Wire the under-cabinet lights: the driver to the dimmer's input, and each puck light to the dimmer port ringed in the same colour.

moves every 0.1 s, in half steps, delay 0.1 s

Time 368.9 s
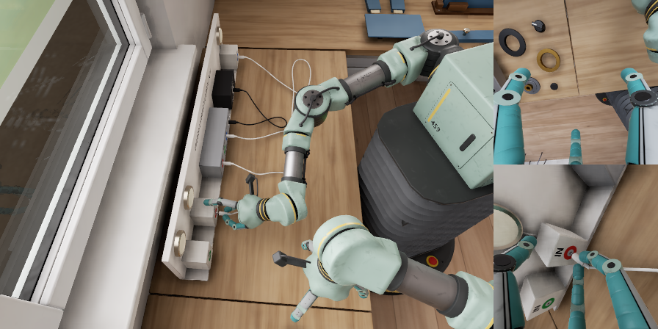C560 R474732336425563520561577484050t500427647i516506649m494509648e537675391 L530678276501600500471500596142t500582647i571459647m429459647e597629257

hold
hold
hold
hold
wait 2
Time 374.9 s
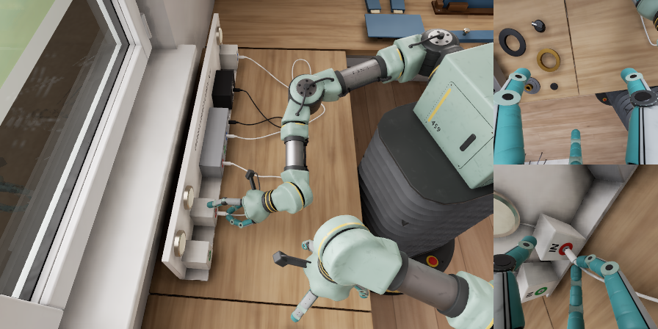C560 R477733337423563506563578495046t500427647i507506646m491506647e533675401 L531678276501600500471500596142t500582647i571459647m429459647e597629257

Ri492492495m510491494
R486498508500500502500i489489492m511489492
Ri488490492m512490492
Ri487493492m513493492
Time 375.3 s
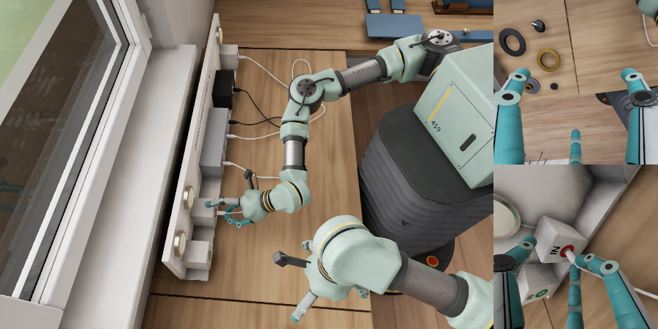C560 R476734337423563506563578495042t500427647i507501645m492501645e533675401 L530678276501600500471500596142t500582647i571459647m429459647e597629257

Ri486496492m513496493
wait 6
R492494506
R490496506
R488494506
R486494506
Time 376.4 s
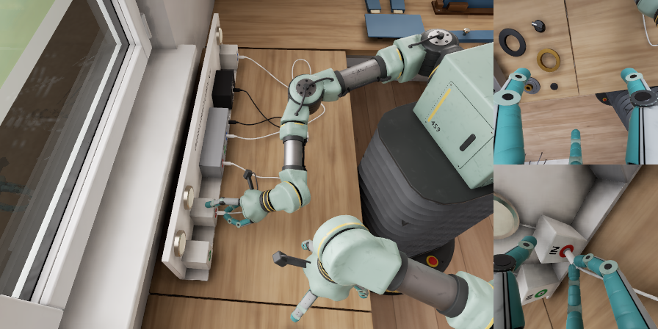C560 R476734337423563506563578495042t500427647i507501645m493501644e533675401 L530678276501600500471500596142t500582647i571459647m429459647e597629257

R484494506
R482496506i496501499m505501499
Ri493501499m508501499
Ri490500497m511500497
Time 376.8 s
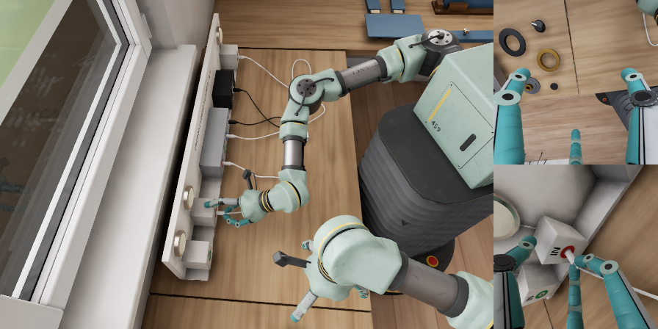C560 R475734337423563506563578495043t500427647i507503645m493503645e533675401 L530678276501600500471500596142t500582647i571459647m429459647e597629257

Ri487498496m513498495
Ri487496494m514495493
Ri486494492m514493491
hold
